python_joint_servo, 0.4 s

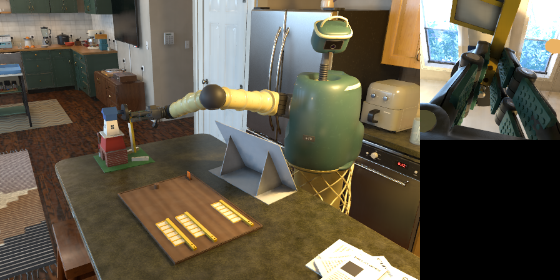R joints 106 11 -75 117 -8 94 -101, 536 -858 237, 86 -50 0, 50 85 19, 13. Torso joints 652. Base. Camera 1878 414 797, -80 -48 -36, -51 86 0
arm.servo_j([1.844, 0.186, -1.315, 2.041, -0.138, 1.637, -1.769])
arm.gripper.move(0.013)
torso.move(0.652)
base.move(0.000, 0.000, 0.000)

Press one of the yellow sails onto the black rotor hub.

arm.servo_j([1.844, 0.186, -1.315, 2.033, -0.137, 1.628, -1.767])
arm.gripper.move(0.000)
